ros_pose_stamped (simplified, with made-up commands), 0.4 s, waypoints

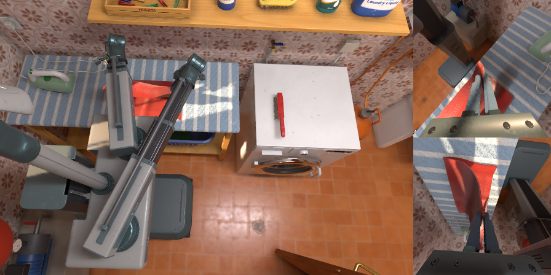R 189 496 278, -49 1 -87, 0 -100 -1, 6. L -119 501 278, -35 -36 -87, -71 70 -1, 6. Camera 348 -144 1400, 1 33 -95, 100 3 2
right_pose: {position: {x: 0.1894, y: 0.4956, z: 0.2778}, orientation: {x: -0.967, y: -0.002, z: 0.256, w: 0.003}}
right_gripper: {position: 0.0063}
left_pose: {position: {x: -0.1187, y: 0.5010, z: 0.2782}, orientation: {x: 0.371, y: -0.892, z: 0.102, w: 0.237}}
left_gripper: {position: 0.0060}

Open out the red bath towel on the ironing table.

right_pose: {position: {x: 0.1888, y: 0.4959, z: 0.3444}, orientation: {x: -0.969, y: -0.002, z: 0.248, w: 0.003}}
right_gripper: {position: 0.0067}
left_pose: {position: {x: -0.1191, y: 0.5012, z: 0.3448}, orientation: {x: 0.372, y: -0.894, z: 0.099, w: 0.230}}
left_gripper: {position: 0.0049}
